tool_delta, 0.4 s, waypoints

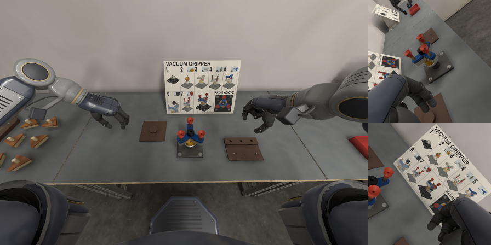R 226 328 252, -1 100 1, -38 -1 93, 26, tips 15 18 124, 15 76 125, 6 43 74, -10 40 66, -22 39 59. L -262 380 283, 0 100 0, -100 0 -9, 35, tips 16 -22 125, 24 -72 126, 7 -72 125, -10 -40 66, -21 -39 60. Base. Head 0 52. Camera 582, 0 79 61, 100 0 0

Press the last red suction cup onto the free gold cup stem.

R483490500501500500500t500500500i500499500m500500500r500500500l501500499 L500500500500500500501t500500500i500501500m500500500r500500499l500500500 B500500500
